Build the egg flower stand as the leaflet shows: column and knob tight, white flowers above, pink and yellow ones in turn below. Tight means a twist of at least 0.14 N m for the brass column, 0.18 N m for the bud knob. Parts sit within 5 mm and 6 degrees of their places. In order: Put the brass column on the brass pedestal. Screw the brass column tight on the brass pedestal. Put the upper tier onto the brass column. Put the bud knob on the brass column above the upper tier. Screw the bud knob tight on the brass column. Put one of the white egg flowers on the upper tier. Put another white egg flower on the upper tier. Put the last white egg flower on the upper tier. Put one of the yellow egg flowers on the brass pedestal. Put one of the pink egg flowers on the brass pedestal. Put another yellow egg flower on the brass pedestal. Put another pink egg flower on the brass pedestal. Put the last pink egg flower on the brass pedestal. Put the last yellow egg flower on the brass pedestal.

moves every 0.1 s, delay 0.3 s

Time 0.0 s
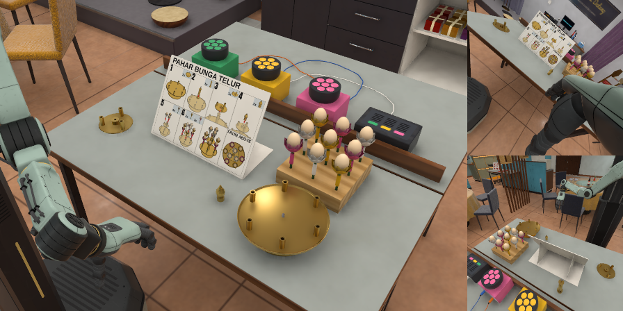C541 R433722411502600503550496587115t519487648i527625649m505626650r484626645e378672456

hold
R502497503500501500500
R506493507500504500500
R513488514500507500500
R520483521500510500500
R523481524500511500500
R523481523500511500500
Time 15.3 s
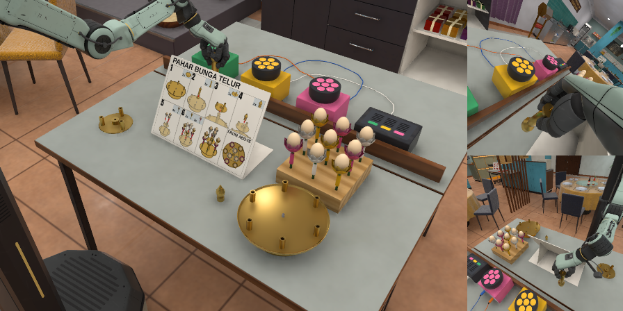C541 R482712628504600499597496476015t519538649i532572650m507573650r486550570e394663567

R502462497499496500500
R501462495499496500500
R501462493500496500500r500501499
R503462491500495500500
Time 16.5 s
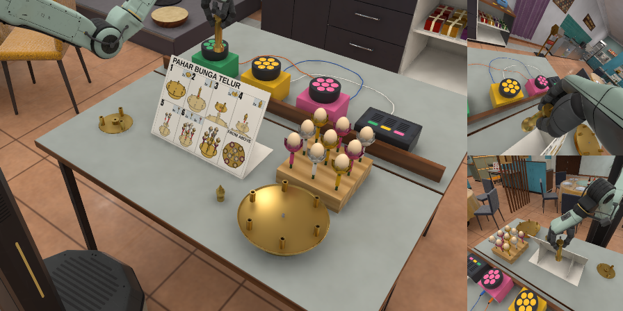C541 R487669613504600500600496499015t520538649i531572650m508573650r486552567e403661562

R513492464499496500500
R513494464500496500500
R512496463500496500500
R511496463500496500500
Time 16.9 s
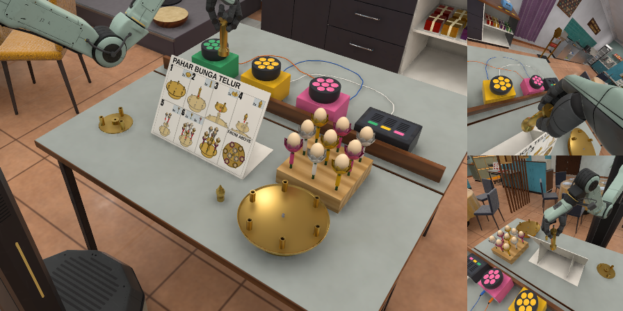C541 R492664597504600500600496506015t520538649i531572650m508573650r486552567e407663553

R512496464500496500500
R514497464500496500500
R514500463500496500500
R512501465500496500500
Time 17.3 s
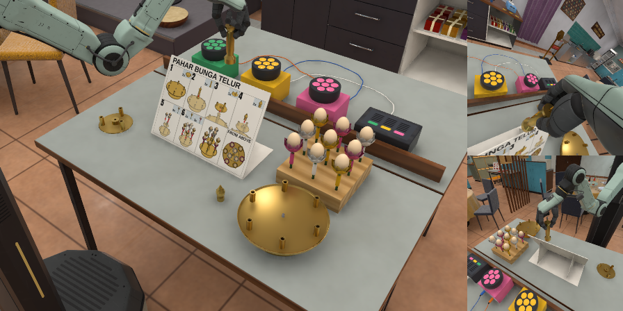C541 R497663581504600500599496513015t520538649i531572650m508573650r486552567e410664544

R507501478
hold
hold
hold
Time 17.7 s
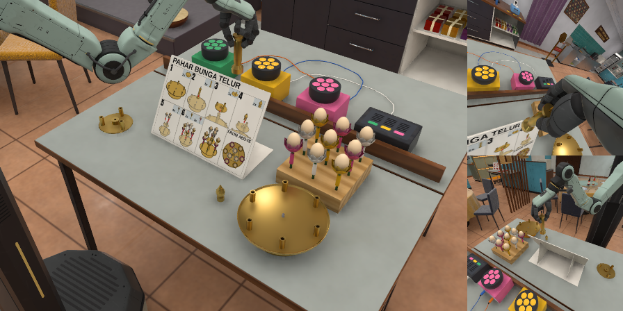C541 R503663565504600501598496519015t520538649i531572650m508573650r486552567e414665535

R499499500
hold
R503500490500499500500
R509501477500498500500
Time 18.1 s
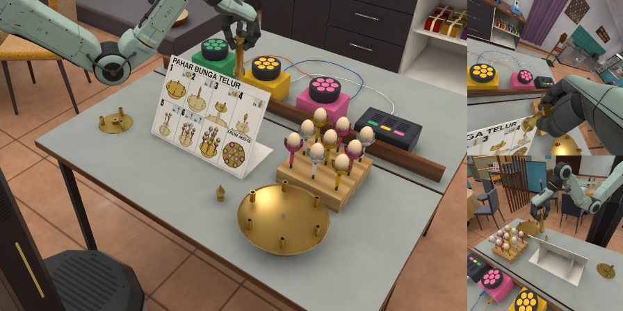C541 R503663564504600501598496520015t520538649i531572650m508573650r486552567e414665534

R513502466500497500500
R514503462500496500500
R513505462500496500500
R512506465500497500500
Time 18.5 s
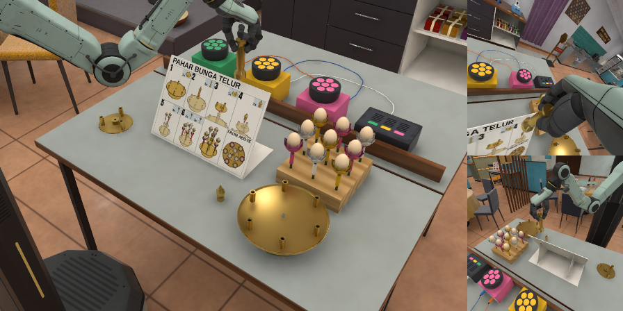C541 R505663559504600500598496521015t520538649i531572650m508573650r486552567e415665531

R510506466500497499500
R510506466500497499500
R510508465500497500500t503525491m499487494
R512509465500497500500
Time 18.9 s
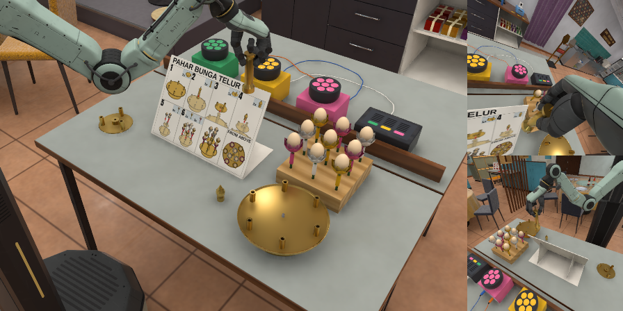C541 R511666542503600501596497526015t520538649i531572650m508573650r486552567e417664522

R513510465500497500500
R512511466500497499500
R511512465500497499500
R511511464500497500500
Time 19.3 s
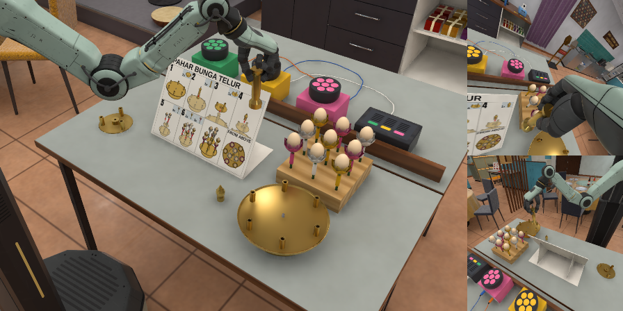C541 R516670527503600501595496531015t520538649i531572650m508573650r486552567e419664513

R511509465500496500500
R511509466500496499500
R510512466500497499500
R509515467500497500500
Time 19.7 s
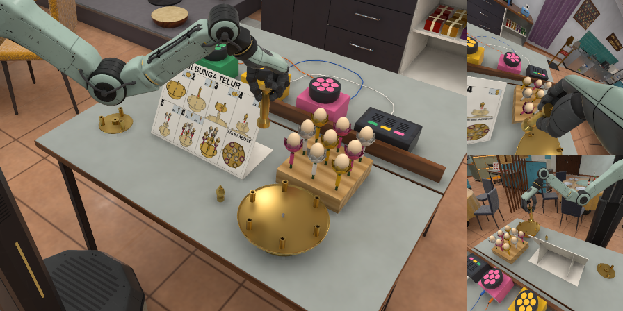C541 R521675511503600501593497536015t520538649i531572650m507573650r486552567e420661504

R508517469500497499500
R508518471500497499500
R507519471500497499500
R507520471500497499500
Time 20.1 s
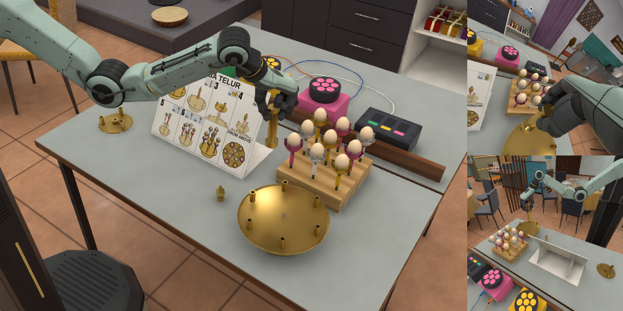C541 R526681496503600502591497541015t520538649i531572650m507573650r486552567e423657496

R507523470500497500500
R507524470499497500500
R506522475499497499500
R505517482500498499500
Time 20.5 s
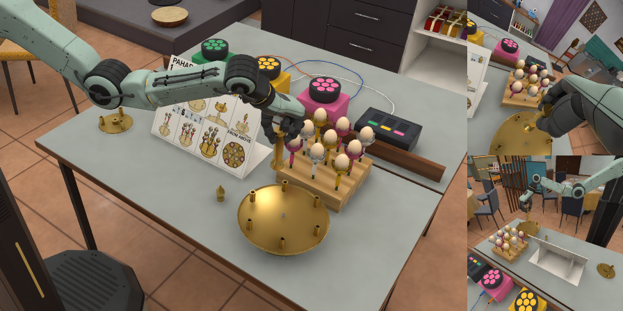C541 R529690483504600502589496546015t520538649i531572650m507573650r486552567e424653489

R504509490
R501502496
hold
hold
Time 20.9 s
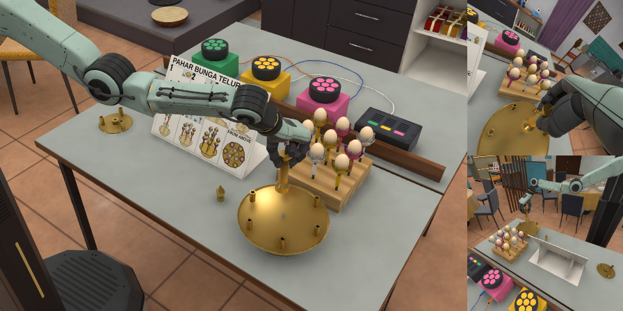C541 R532700472503600502587496550015t520538649i531572650m507573650r486552567e428645482

R499499500499499500500
hold
R500499500500500500500
hold
